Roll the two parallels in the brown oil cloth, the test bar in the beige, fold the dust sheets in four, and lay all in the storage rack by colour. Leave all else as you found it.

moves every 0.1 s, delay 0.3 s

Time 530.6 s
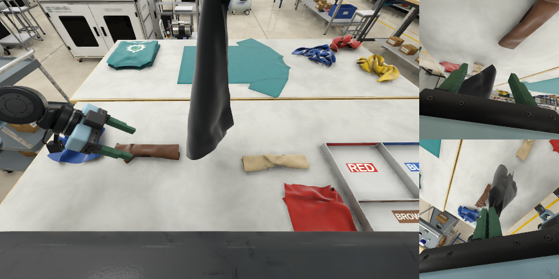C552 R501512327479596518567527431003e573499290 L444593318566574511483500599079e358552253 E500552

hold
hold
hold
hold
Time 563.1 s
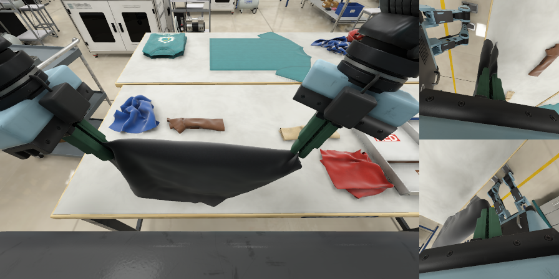C552 R536560288478596486582511444003e621517272 L455561288530596499500501600002e368531270 E500552

hold
hold
hold
hold
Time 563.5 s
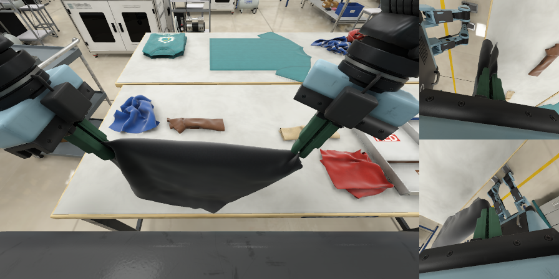C552 R536560288478596486582511444003e621517272 L456561288530596499500501600002e368531270 E500552

hold
hold
hold
hold
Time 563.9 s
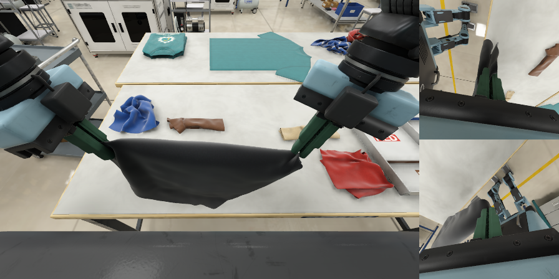C552 R536560288478596486582511444003e621517272 L456561288530596499500501600002e368531270 E500552

hold
hold
R500501501 L500501500
R500505504 L499506503501500500500
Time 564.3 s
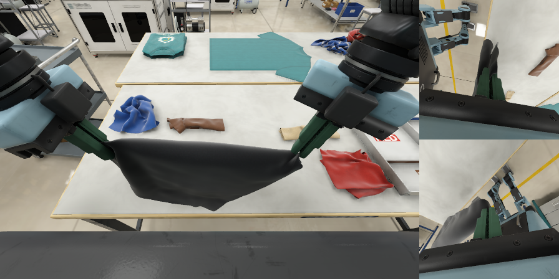C552 R536560288478596486582511444003e621517272 L456561288530596499500501600002e368531270 E500552

R500512508500501500500 L499513508
R501521515501501500500 L499521515501500500500
R502528521502501500500 L499526521502499500500
R501529525502501500500e498510507 L500527525502499500500
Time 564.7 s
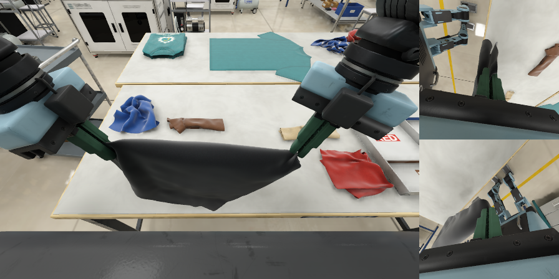C552 R536562290477596486582511443003e621518273 L455564290530596500501500600002e368532270 E500552

R499527527503501500500 L501526527503499500500
R499525530504501500500 L501523530503499500500
R500523532505501500500 L501522532503499500500
R501521533505501499500 L501521533504499500500e506508508
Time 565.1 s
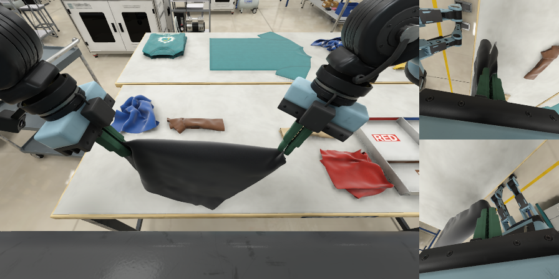C552 R536574300477597490581513442003e620523276 L456575300530596503500497600002e369538272 E500552

R500521533505501500500 L501521533504499500500e505507507
R500522531505501500500 L500522532504499500500e507508508
R500524530504501500500 L500523531504499500500
R500525529504501500500 L500525529504499500500
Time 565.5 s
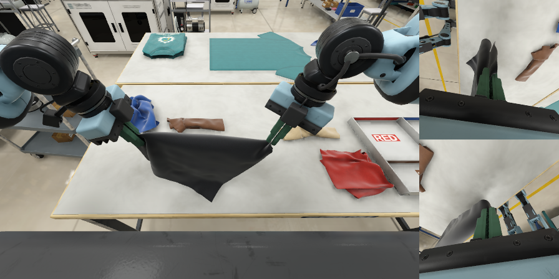C552 R536584314478597496580516442003e617528280 L456585314529595507498493600002e372543276 E500552

R500526528505502500500 L500527528504498500500
R500527526505501500500 L500529526504498500500
R501528525505501500500e493510507 L500529525504499499500
R500529525505501500500e491510508 L500529526503499499500
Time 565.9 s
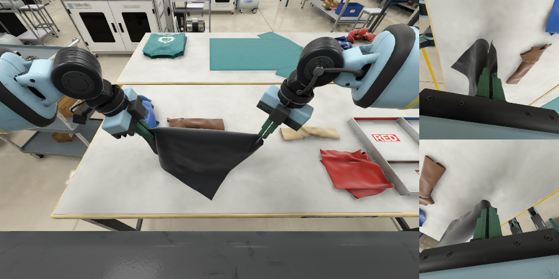C552 R536595327478597503579520442003e614533285 L456596327529595513497488599002e375548279 E500552

R499530525504501500500 L500529526503499500500
R499531525504501500500 L500530526504499500500
R499530526504501500500 L500530525504499500500
R499530525504501500500 L500530524503499500500e512511508
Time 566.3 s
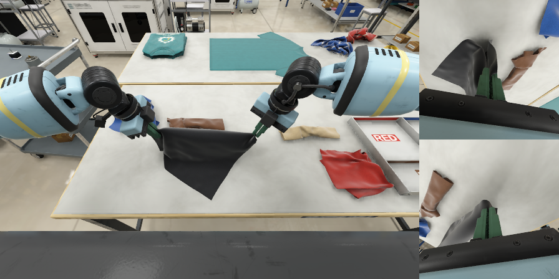C552 R536608338478597509579523443003e609538288 L456609339529594517495484599002e379554282 E500552

R500531524504501500500 L500530524503499500500
R500531524503501500500 L500530524503499500500
R499529523503501500500 L499529523
R499522518 L499523518
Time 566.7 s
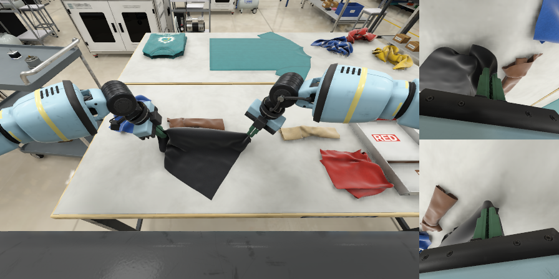C552 R536621349478597514578526443003e604546292 L456622349529593522494479598002e384559286 E500552

R500514512 L500516511501499500500
R500506506 L501508505
hold
R500500500
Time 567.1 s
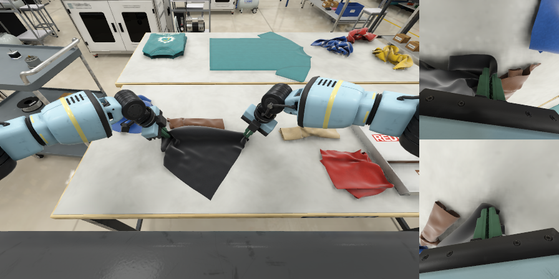C552 R536631357478596517578527443003e598552295 L456632357529593523493478597002e389565288 E500552

hold
L500500500500500500515
L500500500500500500505
L500499500500500500506
L499499500
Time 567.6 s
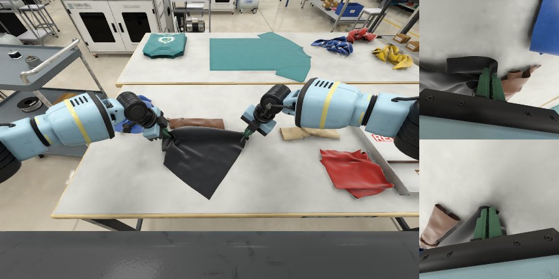C552 R536632358478596517577528443003e598553295 L456633357529593524493477597004e390565288 E500552

hold
hold
L500499500500500500509
L499497499
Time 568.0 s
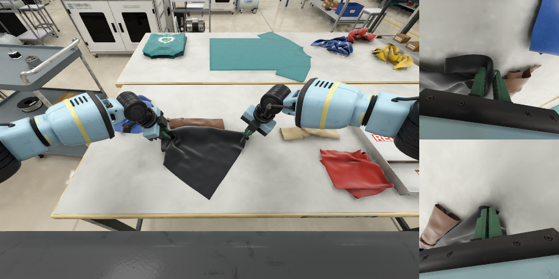C552 R536632357478596517577528443003e598553295 L456633357529593524493477597016e390565288 E500552

L497492498499499500500
L493475495498498501500
L491461491497497501500e487478497
L492465487496494502500
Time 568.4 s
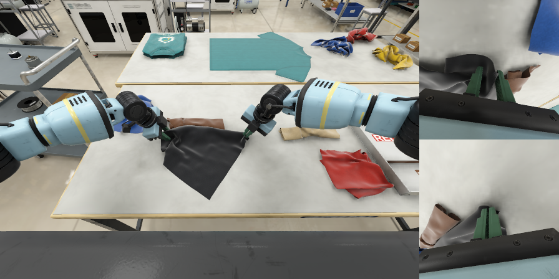C552 R536632357478596517577528443003e598553295 L456632357529593524493477597025e389564288 E500552

L497479484495492502500
L505491481494489502500
L512498476494486502500
L519502471494485502500
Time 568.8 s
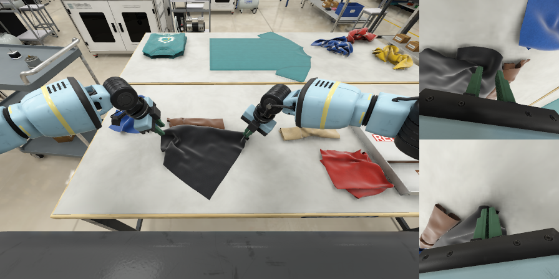C552 R536632357478596517577528443003e598553295 L452618353525594521486482597025e384557287 E500552

L523503469494485502500
L527504466494485502500
L530504464494484502500e515501510
L532504463494484502500e519502512
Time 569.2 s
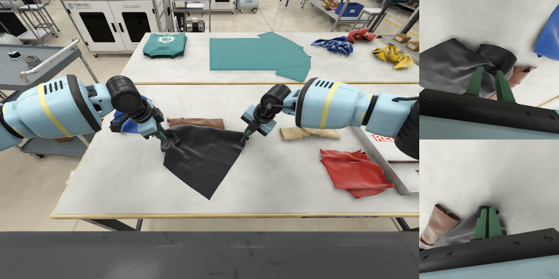C552 R536632357478596517577528443003e598553295 L458617341518597517467489594025e386557288 E500552

L533503462494485502500e522505513
L534504463494485501500e526507513
L534503466494484502503
L532506467494485503500
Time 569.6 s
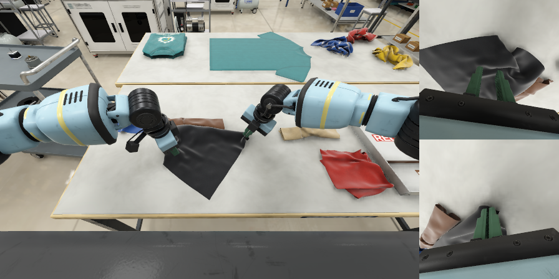C552 R536632358478596517577528443003e598553295 L471619326512598513446496584025e394558293 E500552

L530511468494487503504
L527516470495488503500
L523521473495488504500
L515521482496491503500
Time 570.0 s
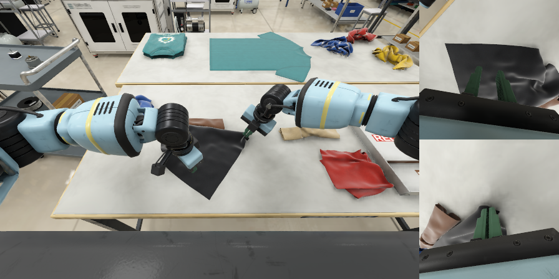C552 R536632357478596517577528443003e598553295 L486621311506600506429500570032e408563298 E500552

L507519492498494502500
L502515498
L501510500
L500505501
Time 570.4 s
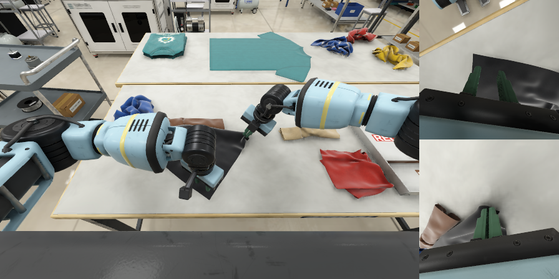C552 R536632357478596517577528443003e598553295 L494630301501600501419500558032e417569299 E500552

hold
hold
hold
L501500499
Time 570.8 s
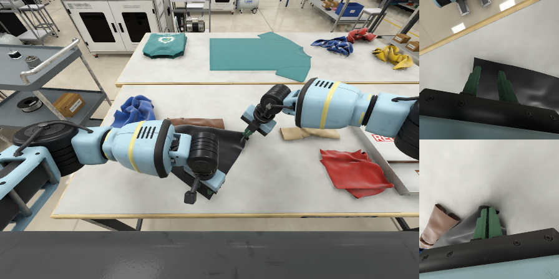C552 R536632357478596517577528443003e598553295 L494634301500600500418500557032e418571298 E500552

L501501498
L501502498
L501502499
hold
hold
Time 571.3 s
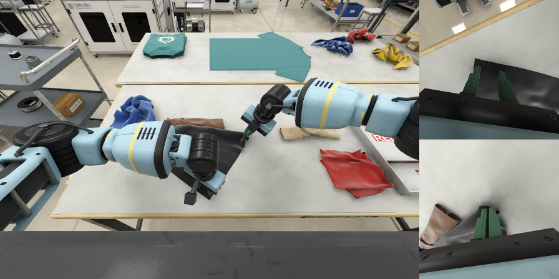C552 R536632357478596517577528443003e598553295 L494634300500600500418500557032e418571298 E500552

L500500499
hold
hold
L500501500
L500502501
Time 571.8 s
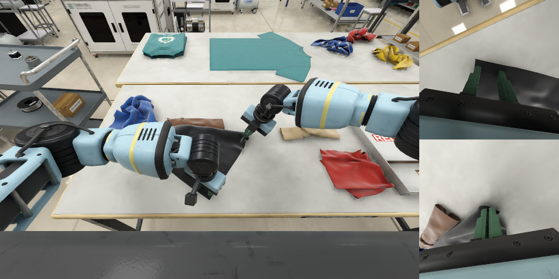C552 R536632357478596517577528443003e598553295 L495634300500600500418500557032e418571298 E500552

L500503500
L500503500
L500503500
L500504500
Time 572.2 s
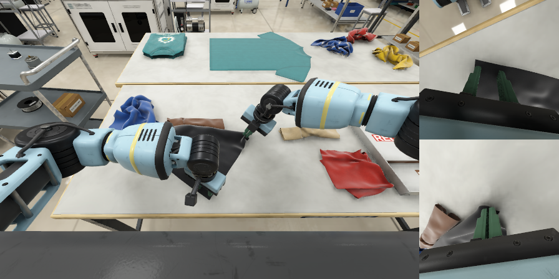C552 R536632357478596517577528443003e598553295 L495635300500600500418500557032e418572298 E500552

hold
L500503500500500500496
hold
hold
hold
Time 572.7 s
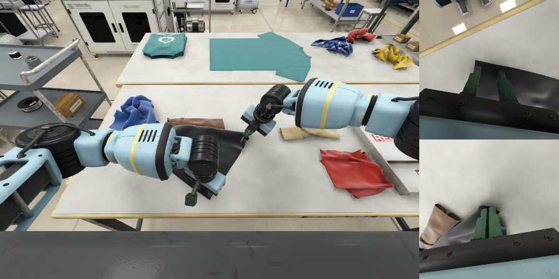C552 R536632358478596517577528443003e598553295 L495635300501600500418500557028e418572298 E500552

L499503500500500500495
hold
L499502500500500500496
hold
L499503500500500501495
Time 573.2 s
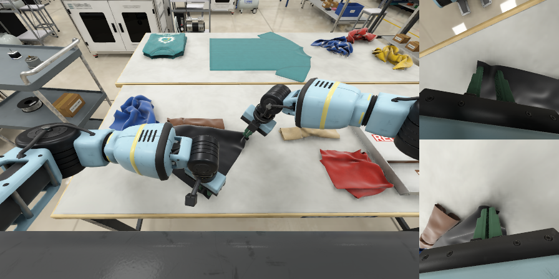C552 R536632358478596517577528443003e598553295 L495635300501600500418501557023e418572298 E500552

hold
L499503500500500500496
hold
L499503500500500500497
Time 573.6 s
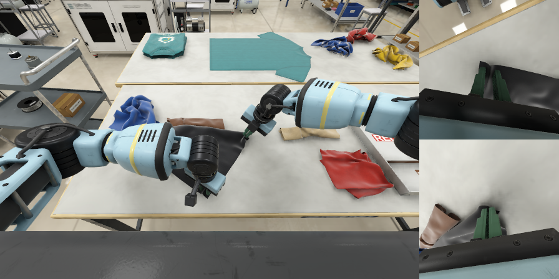C552 R536632358478596517577528443003e598553295 L495635300500600500418500557015e418572298 E500552

hold
L499503500500500501497
hold
hold
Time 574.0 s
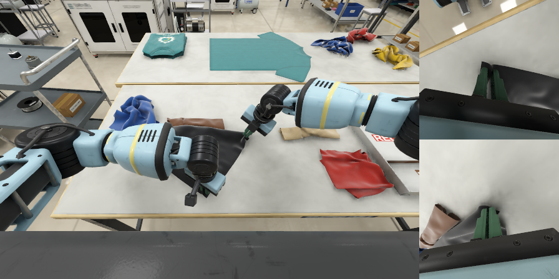C552 R536632358478596517577528443003e598553295 L495635300501600500418501557008e418572298 E500552

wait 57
R500495500499500500500 L499497500499500500500
R501489499498501500500 L498489499499501500500
R501481496497502501500 L497477500498503499500
R501477492496502501500 L495468501497504499500
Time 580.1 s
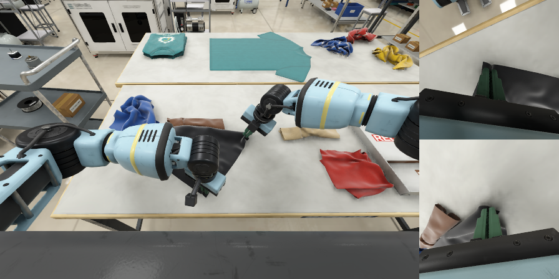C552 R536632357478596517577527443003e598553295 L495635300500600500418500557003e418572298 E500552

R501474491495502500500e504483499 L494466499497504500500
R500473490494502500500 L493468498497504499500
R501473490494503500500 L492469498497505499500
R501474490494504500500 L491470498497506499500
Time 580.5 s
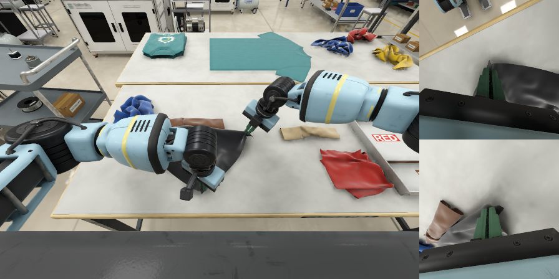C552 R536623355478597513576525440003e600547294 L493624300501600497421503561003e415566299 E500552

R501475487494506499500 L489472498498508498500
R501475483494507499500 L486474498498509498500
R502474478494507499500 L484475497498510498500
R503473475494508499500 L483476496498511498500e482485496
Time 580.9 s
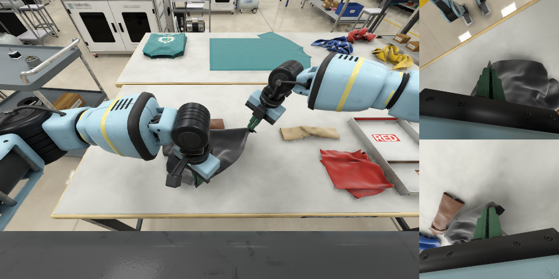C552 R537611351478597506572520434003e602541293 L489611299503600493426507567003e410560299 E500552

R503472473494508499500 L482476495498511498500
R501471472494508499500 L483474495498510497500
R500472474494507499500 L484474497498510497500
R499474476494507499500 L485475498498511498500
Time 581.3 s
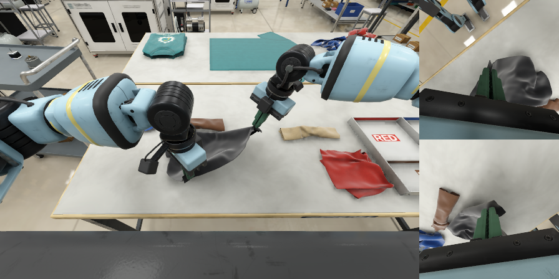C552 R538600341480598500564513424003e607535290 L482600298505599490438511578003e402554298 E500552

R499474477494508499500e503482494 L486474500498511498500
R499474477494508498500e504483493 L488473501498510497500
R498474476494507498500e503486494 L489474500498510497500
R497474476495507498500 L489475499498510497500
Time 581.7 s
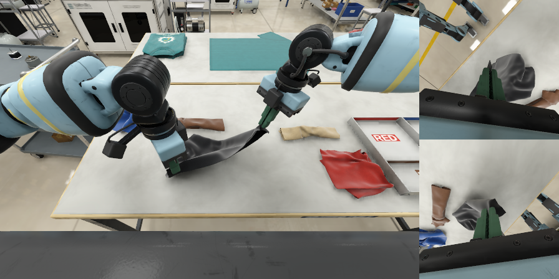C552 R538588330481598494555505417003e610528286 L475589296507599486452516586003e396549295 E500552

R498476477495507498500 L489476499498510497500
R498475477494507498500 L489474500499510497500e492483495
R497475477494508498500 L489473500499510497500e490476493
R496475477494508498500 L490473499499510497500e492479494
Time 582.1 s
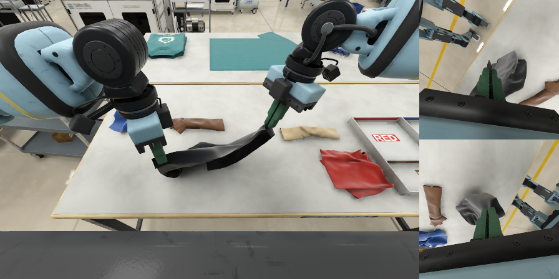C552 R537576319483598489545497411003e611522284 L470577296509598482466520592003e392545293 E500552

R495476476495507498500 L491475500499510497500e493482494
R494476475495507497500 L491476502499510497500e494482494
R494476474495508497500 L492476502499510496500e495484494
R494479475495508498500 L493480501499510496500e496487495
